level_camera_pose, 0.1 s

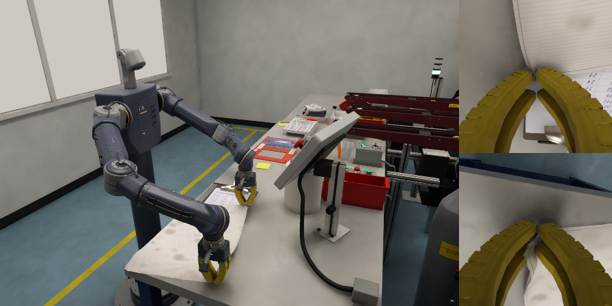R -66 785 802, 0 100 0, -93 0 37, 0. L 58 779 1263, 2 100 0, -98 2 20, 2. Camera 1661, -1 38 92, 100 3 0
R484696451500600500407500537000 L514695566502600500402502520002

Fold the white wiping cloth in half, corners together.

R484696449502600499407502538000 L519694562508600497403509525004
